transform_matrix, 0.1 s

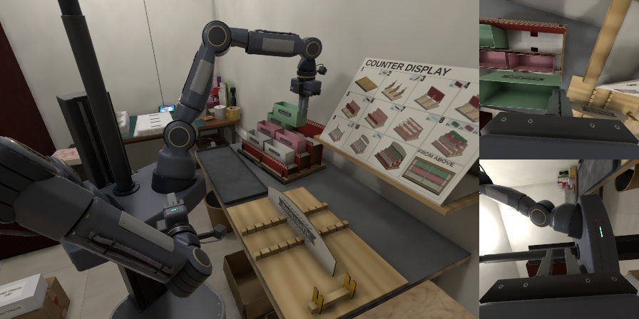R 278 2 191, -89 45 0, 0 0 -100, 22. L 327 577 294, -1 -2 -100, 95 -31 0, 2. Base. Camera 759 -250 585, -60 64 -47, 74 67 -4
right matrix: 0.455 -0.002 -0.891 0.278 0.891 -0.001 0.455 0.002 -0.002 -1.000 0.001 0.191; gripper: 0.022
left matrix: 0.312 0.950 -0.011 0.327 0.950 -0.312 -0.021 0.577 -0.023 -0.004 -1.000 0.294; gripper: 0.002
base: 0.000 0.000 0.000

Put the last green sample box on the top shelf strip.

right matrix: 0.454 -0.003 -0.891 0.278 0.891 -0.001 0.454 0.002 -0.002 -1.000 0.002 0.190
left matrix: 0.300 0.954 0.000 0.330 0.954 -0.300 -0.009 0.634 -0.008 0.002 -1.000 0.300; gripper: 0.000
